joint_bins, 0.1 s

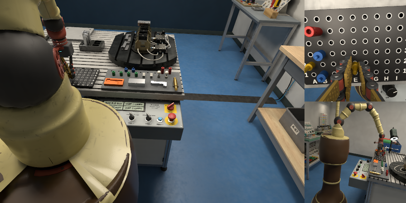R joints -9 35 35 79 0 31 23, 630 94 948, 0 -1 -100, -23 -97 0, 14. Torso joints 410. Base. Camera -250 -154 1505, 72 -18 -67, -21 -98 4

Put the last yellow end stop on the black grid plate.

128 129 128 128 128 128 128 0 128 128 128 128
